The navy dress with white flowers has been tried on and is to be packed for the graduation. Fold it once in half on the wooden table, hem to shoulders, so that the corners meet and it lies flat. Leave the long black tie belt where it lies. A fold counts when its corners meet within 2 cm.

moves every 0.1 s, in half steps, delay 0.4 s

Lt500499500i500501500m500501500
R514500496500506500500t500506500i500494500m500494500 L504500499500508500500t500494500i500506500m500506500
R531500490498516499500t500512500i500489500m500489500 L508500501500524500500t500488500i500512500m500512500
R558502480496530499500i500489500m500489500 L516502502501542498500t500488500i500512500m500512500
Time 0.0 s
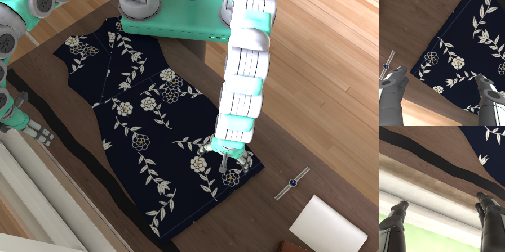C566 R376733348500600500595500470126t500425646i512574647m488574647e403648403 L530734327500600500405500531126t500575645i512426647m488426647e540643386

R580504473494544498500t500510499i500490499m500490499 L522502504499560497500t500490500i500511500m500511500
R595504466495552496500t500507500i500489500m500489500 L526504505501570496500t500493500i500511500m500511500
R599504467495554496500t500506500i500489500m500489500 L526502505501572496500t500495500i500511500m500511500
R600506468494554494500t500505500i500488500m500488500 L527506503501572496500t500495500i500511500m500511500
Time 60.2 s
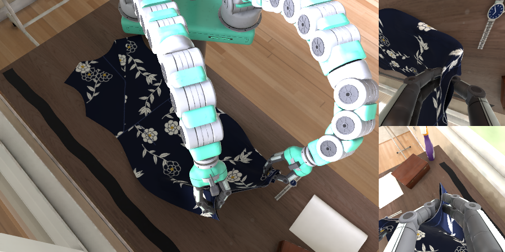C566 R520714288517582445404502474000t500490646i512506647m488505646e489662386 L570746320448585497555531422000t500511646i512495647m488495648e595660380

L491524497504500501500
R497494497498500499500 L469528498506500502500
L461532497505498504500
R498494499 L455532497505498504500
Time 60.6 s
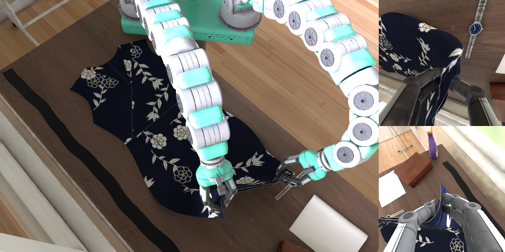C566 R524715289518582446404502472000t500490646i512506647m488505646e491663386 L580749319447585499554533423000t500511646i512495647m488493648e603667377

L455532497505498504500
L453530496507498505500
L455530497507498505500
L455528497508498503500
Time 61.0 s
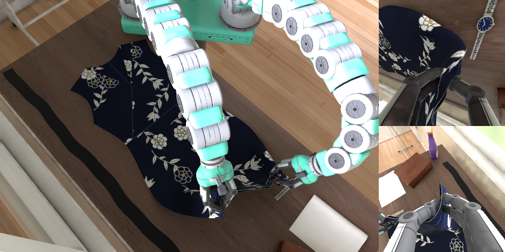C566 R524715288518582445404502472000t500490646i512506647m488505646e491663386 L574755318445584502554537424000t500511646i512495647m488494648e601672374

L452528498508498503500
L452528498507498505500
L455526497505498504500
L458522498505498504500
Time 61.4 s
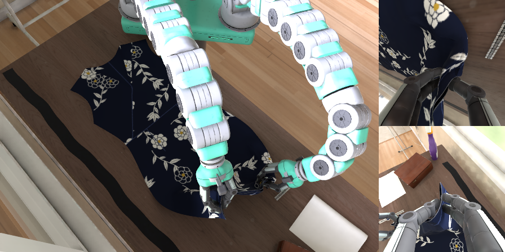C566 R524715288518582445404502472000t500490646i512506647m488505646e491663386 L565761317443582505553542426000t500511646i512495647m488495648e596677371

L460520499505498504500
L468516499505498504500
L479512499
L489508500
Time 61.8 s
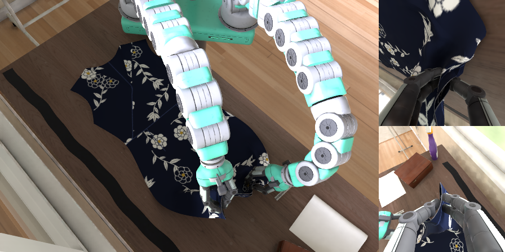C566 R524715288518582445404502472000t500490646i512506647m488505646e491663386 L555766317441580508553546429000t500511646i512495647m488495648e591682368

L496504501
hold
hold
hold
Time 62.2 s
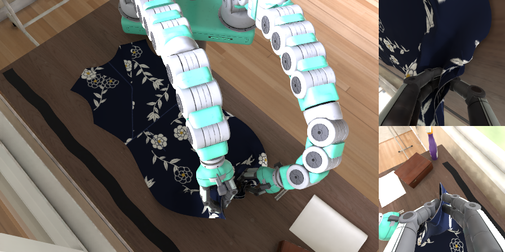C566 R524715288518582445404502472000t500490646i512506647m488505646e491663386 L550769317440579510553549431000t500511646i512495647m488495648e588685366

R500496500 L508500507502504501500
R500492500498500499500 L518500515505510504500
R500490500 L528500523506514506500
R499488502498500499500 L533502526506516508500
R499490502498500499500 L533500526506516508500
R499488502498500499500 L530500523506516508500
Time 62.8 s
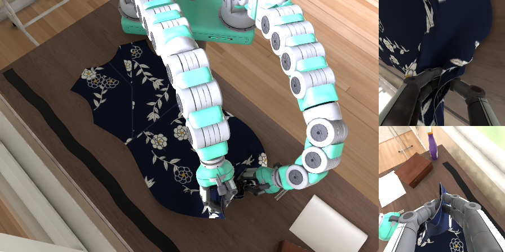C566 R524714288518582445404502472000t500490646i512506647m488505646e491663386 L550769317440579511552549431000t500511646i512495647m488495648e588685366

R498492499498500499500 L524500521504512506500
R498492499 L521502514502508505500e526522499
L512502508503506503500e522516499
hold
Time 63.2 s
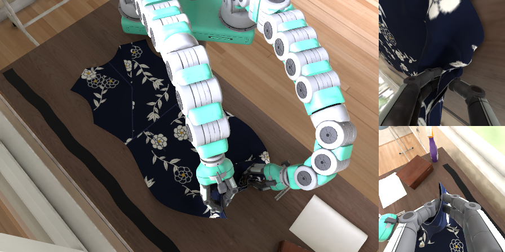C566 R524712288518581444404502472000t500490646i512506647m488505646e491661387 L556769322437575520543554428000t500511646i512495647m488495648e594690365

hold
R499494497
hold
hold
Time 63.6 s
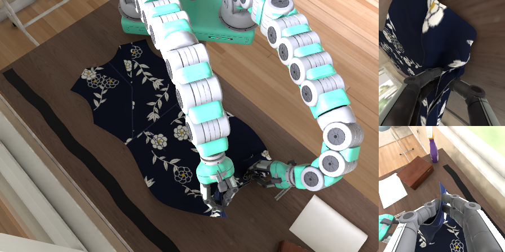C566 R524711289519580443404502472000t500490646i512505646m488505647e491660388 L560769326436573526535557426000t500511646i512495647m488494648e598694365

L500500500500500500500
hold
hold
hold
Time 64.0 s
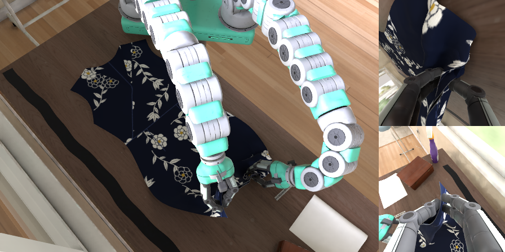C566 R524711288519580443404502472000t500490646i512505646m488505647e491660388 L560769326436572527535558426000t500511646i512495647m488494648e598694365

Li500509496m500512495
Lt500492496i500505497m500507496
Lt500499498i500497499m500498498
Lt500504500i500491500m500493499
Lt500506500i500490500m500493499
Lt500507500m500493499
Lt500505500i500496500
Lt500501500i500499500m500499500
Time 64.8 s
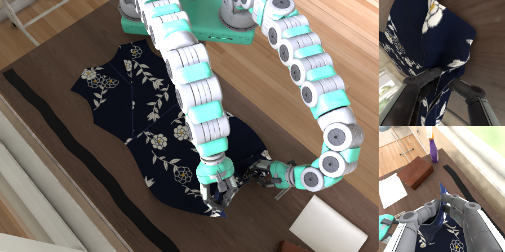C566 R524711288519580443404502472000t500490646i512505646m488505647e491660388 L559769326436572527534558426000t500510645i512494647m488492648e598694365

hold
Lt500495499i500504499m500503500
Lt500492497i500507498m500506498
L504500506t500490496i500508497m500507497
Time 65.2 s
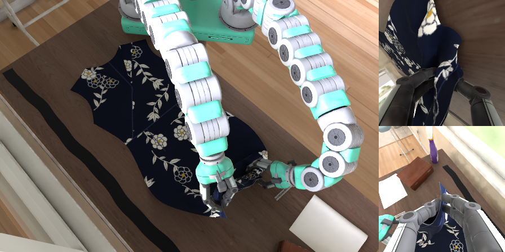C566 R524711288519580443404502472000t500490646i512505646m488505646e491660388 L560769326436572527535558426015t500517645i512485647m488485646e599694365

L510502514t500494498i500505498m500505498
L514502520500498500500t500499500i500501500m500501500
L517500523t500502501i500499501m500499501
L519500526t500502501
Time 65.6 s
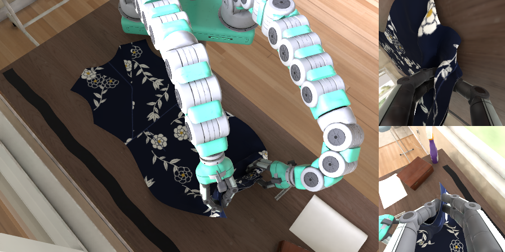C566 R524711288519580443404502472000t500490646i512505646m488505646e491660388 L560769326436572527535558426006t500512644i512489645m488488645e598694365

L519500526t500503502i500499501m500499501
L516498521i500499501m500499501
L514498515
L507502511
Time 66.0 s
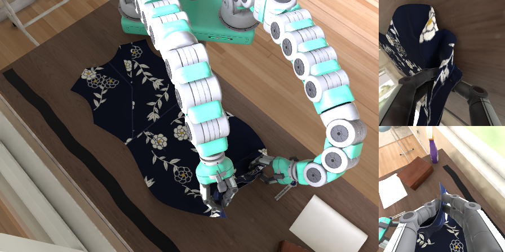C566 R524711288519580443404502472000t500490646i512505646m488505646e491660388 L563769330436572526535558426003t500510643i512490645m488489645e600691367

hold
hold
hold
hold
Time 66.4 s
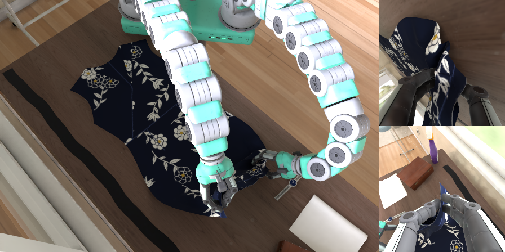C566 R524711288519580443404502472000t500490646i512505646m488505646e491660388 L566769334436572526536558426007t500513645i512489646m488488646e602687370

L509500505
L518500510
L525500513
L527500514
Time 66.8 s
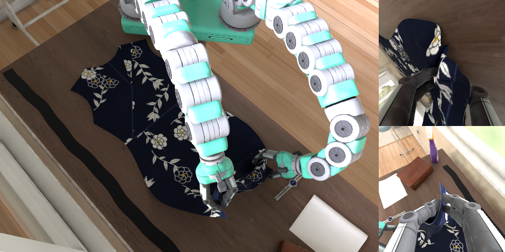C566 R524711288519580443404502472000t500490646i512505646m488505646e491660388 L566769334436572526535558426007t500513645i512489646m488488646e602687370

L525500513
L521498512
L513498507
hold
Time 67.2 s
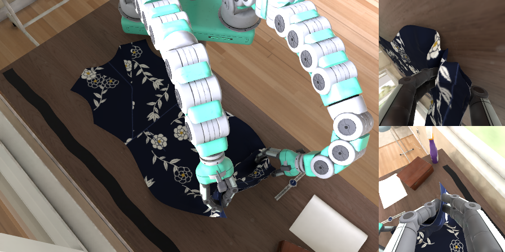C566 R524711288519580443404502472000t500490646i512505646m488505646e491660388 L569769336436572526535558426007t500513645i512489646m488488646e604686371

hold
hold
hold
hold
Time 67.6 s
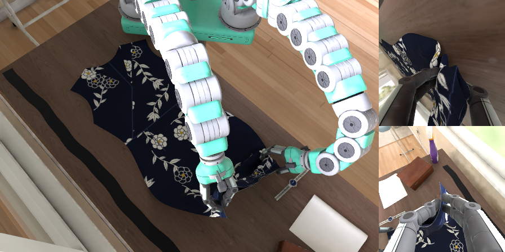C566 R524711288519580443404502472000t500490646i512505646m488505646e491660388 L573769338436572526535558426007t500513645i512489646m488488646e607685372

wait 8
R502504501 L503502503
R503510503 L507502505t500505501i500495501m500495501
R503518503502500501500 L513502507t500517501i500482501m500483501
R503520503504500501500 L516502510t500526501i500473501m500477501
R505520504 L519504513t500524500i500475500m500477500
R505520504502498501500 L523504514i500483499m500483499
R503516503502498501500 L524504515t500507499i500492499
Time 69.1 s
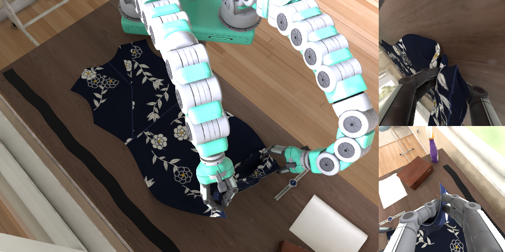C566 R524712289519580443404502472000t500490646i512505646m488505646e491660388 L573769339436572526535558426009t500514645i512488646m488488646e608685373

R499510502 L521500514499502497500
L511482510493502485500
R500502500 L504460506487504472500
L499442502480506459500
